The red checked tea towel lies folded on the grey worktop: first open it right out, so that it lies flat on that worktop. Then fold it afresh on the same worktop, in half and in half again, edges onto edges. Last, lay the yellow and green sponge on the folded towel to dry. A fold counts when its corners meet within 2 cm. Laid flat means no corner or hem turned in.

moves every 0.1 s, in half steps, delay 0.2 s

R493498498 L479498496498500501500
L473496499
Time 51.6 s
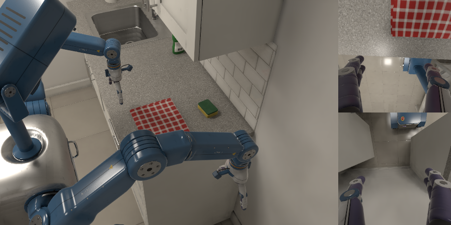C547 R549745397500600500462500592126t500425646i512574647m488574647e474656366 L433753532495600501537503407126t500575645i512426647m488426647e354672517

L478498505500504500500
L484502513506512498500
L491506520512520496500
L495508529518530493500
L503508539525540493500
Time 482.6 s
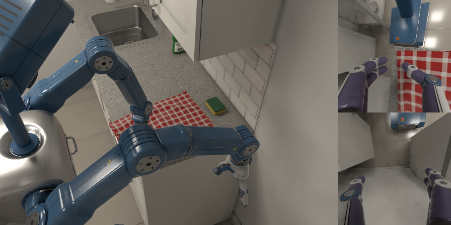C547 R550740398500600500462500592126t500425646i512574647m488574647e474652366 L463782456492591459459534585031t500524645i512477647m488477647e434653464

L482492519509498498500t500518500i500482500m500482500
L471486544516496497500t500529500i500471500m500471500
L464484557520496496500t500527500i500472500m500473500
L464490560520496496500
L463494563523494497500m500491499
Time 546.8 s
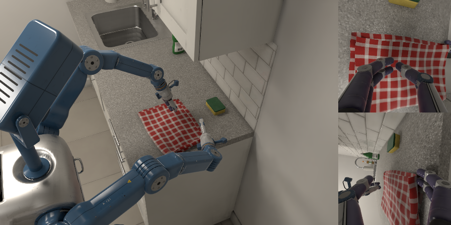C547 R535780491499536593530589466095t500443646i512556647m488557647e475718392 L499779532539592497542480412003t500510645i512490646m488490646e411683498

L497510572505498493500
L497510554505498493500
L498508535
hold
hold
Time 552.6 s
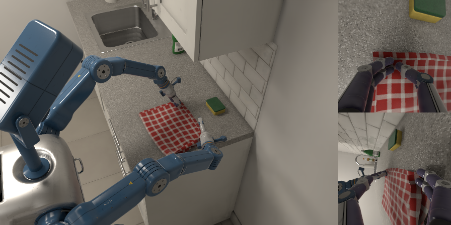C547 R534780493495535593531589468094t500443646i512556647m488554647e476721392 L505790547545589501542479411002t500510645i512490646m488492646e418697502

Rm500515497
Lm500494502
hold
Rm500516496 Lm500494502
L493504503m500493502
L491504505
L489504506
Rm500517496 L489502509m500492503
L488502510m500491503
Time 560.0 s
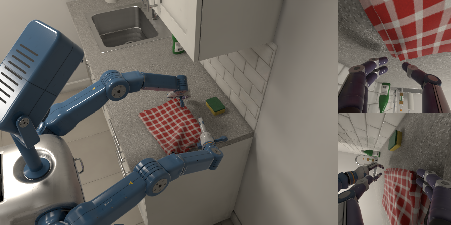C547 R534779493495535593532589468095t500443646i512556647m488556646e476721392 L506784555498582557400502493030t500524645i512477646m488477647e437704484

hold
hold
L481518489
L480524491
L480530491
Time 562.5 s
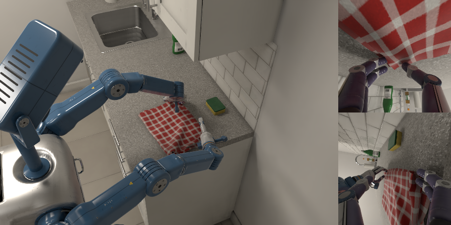C547 R534779493495536593531589468095t500443646i512556647m488555646e476721392 L501790553498582557400499498030t500524645i512477646m488477647e436701484

Li500502500
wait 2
Rm500512499
hold
Li500503500
Rm500512498 L492496499
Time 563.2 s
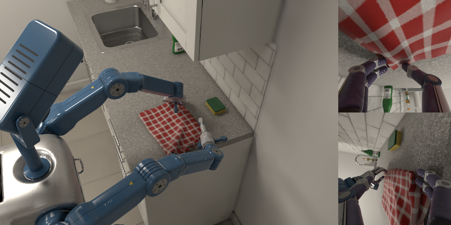C547 R534779493495535593532589468095t500443646i512556647m488555647e476721392 L501790553498582557400499498030t500524645i512476646m488477647e435701484

L490492498500500503500
L487488497501498504500
L486488496501498504500i500499500
L486490496
L486492496501498504500
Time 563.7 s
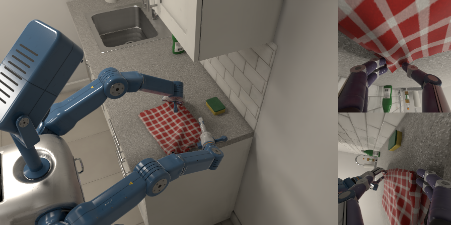C547 R534779493495535593531589468095t500443646i512556647m488556647e476721392 L499789553496582557400496497029t500524645i512479646m488477647e435700484

L486494496i500499500
L485498494501498504500
L486500496
L486504496
L489506496500498503500
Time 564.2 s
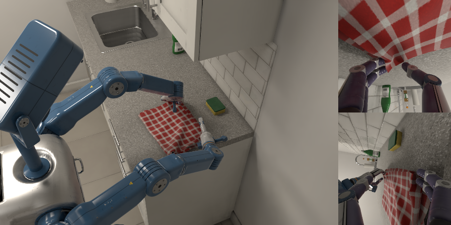C547 R534779493495535593531589468095t500443646i512556647m488556647e476721392 L497788552493582557400493497030t500524645i512477647m488477647e435699484

L490506498
Rm500511498 L493506498
hold
L492502499
L492502499501500502500
hold
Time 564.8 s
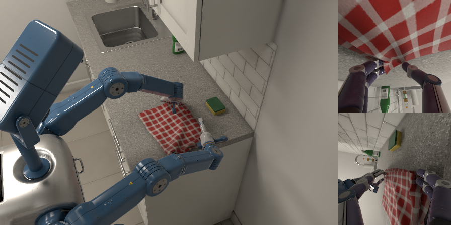C547 R534779493495535593531589468095t500443646i512556647m488556647e476721392 L497789551491582557400492496030t500524645i512477646m488477647e435699484

Rm500511497
hold
Rm500511497 L493500501t500503500i500496501m500497500
L493494501i500495501
L496488501500500500500i500494501
Rm500512498 L500480503500500497500
L504480505502500496500i500499500
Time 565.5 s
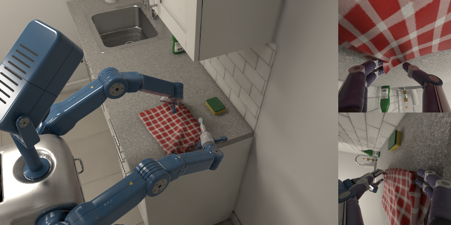C547 R534780493495535593532589468095t500443646i512556647m488555646e476721392 L497788551491582557400492496035t500527645i512474647m488475647e435699483

L508482507502502496500
L512490508502502496500i500502500
L512498508500502497500
L511504507500500497500
L507508505499500496500
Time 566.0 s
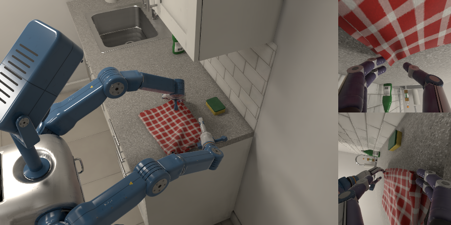C547 R534779493495535593532589468095t500443646i512556647m488555646e476721392 L501786553495582557400495497036t500527645i512473647m488474647e436700484

L501508502
L493506498
hold
Rm500512499
hold
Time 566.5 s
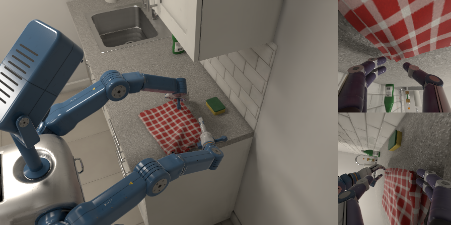C547 R534779493495535593531589468095t500443646i512556647m488556646e476721392 L504786555497582557400498498036t500527645i512474647m488474647e436703484

L485510494
Rm500511498 L487518493
L485526491
L485526491
L484522493
L485516494
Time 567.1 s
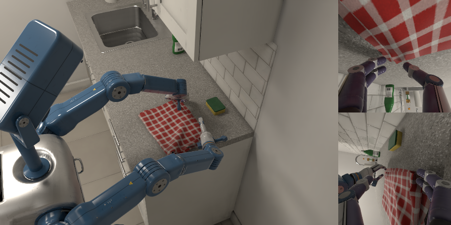C547 R534779493495535593532589468095t500443646i512556647m488556647e476721392 L504789554497582557400498498036t500527645i512474647m488474647e437705484

L485512494
Rm500510498
Rm500510497 Li500499500
hold
hold
Lt500495500i500505500m500506500
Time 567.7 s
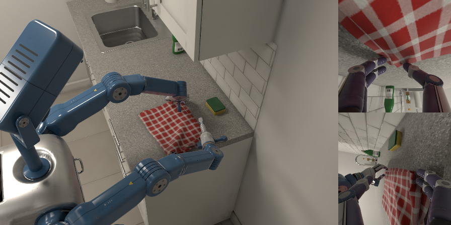C547 R534779493495535593532589468095t500443646i512556647m488555647e476721392 L504790554498582557400499498035t500527645i512475647m488474647e437706484

hold
Lt500495500
Lt500495500i500505500m500506500
Lt500495500i500505500m500506500
Rm500512498 Lt500495500i500505500m500506500
Lt500495500i500505500m500506500
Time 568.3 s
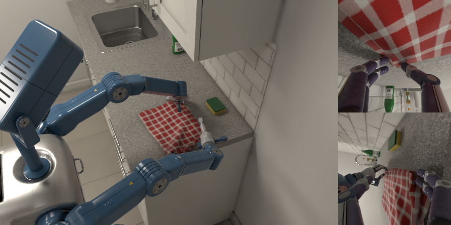C547 R534780493495535593532589468095t500443646i512556647m488555646e476721392 L505790554498582557400499498023t500521645i512480647m488481647e437706484

Lt500495500i500505500m500506500
Lt500495500i500505500m500506500
Lt500495500i500506500m500506500
Rm500512498 Lt500495500i500506500m500506500
Lt500495500i500506500m500506500
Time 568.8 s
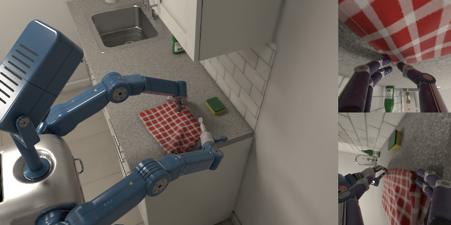C547 R534779493495535593532589468095t500443646i512556647m488555646e476721392 L504790554498582557400499498008t500513645i512486647m488490647e437706484

Lt500495500i500506499m500506499
Lt500495500i500506499m500506499
Lt500495500i500506499
Rm500513498 Lt500495500i500506500
Lt500494499i500506499
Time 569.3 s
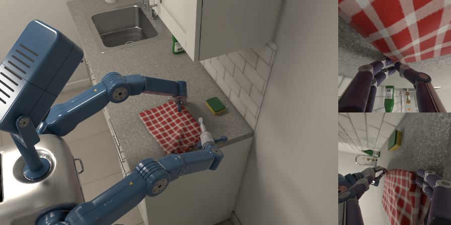C547 R534779493495535593532589468095t500443646i512556647m488555646e476721392 L504790554498582557400499498000t500507646i512492647m488497647e437706484

Li500507499
L482512494t500495498i500504498m500504499
Lt500492496i500507497m500507497
L482504494t500489495i500509496m500509496
L482494494
L483486495t500492496i500508497m500507497
L485484494t500495498i500505498m500505498
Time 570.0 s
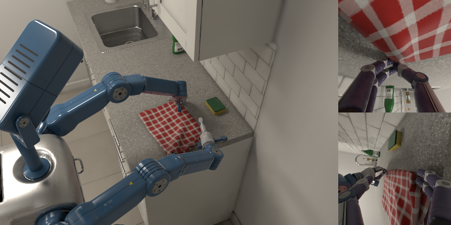C547 R534779493495535593532589468095t500443646i512556647m488556647e476721392 L504789554497582557400499498000t500504646i512495647m488497647e437705484

L485490494i500504498
L484500493
hold
hold
hold
hold
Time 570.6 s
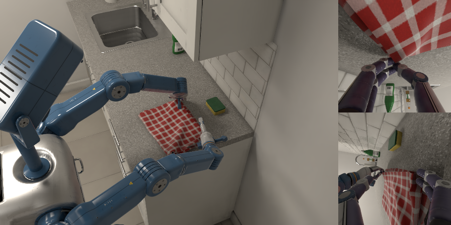C547 R534779493495535593532589468095t500443646i512556647m488556647e476721392 L505785555497582557400498498000t500504646i512495647m488497647e437703484

hold
Rm500511497 L484510493
hold
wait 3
Rm500512498
Lm500505498
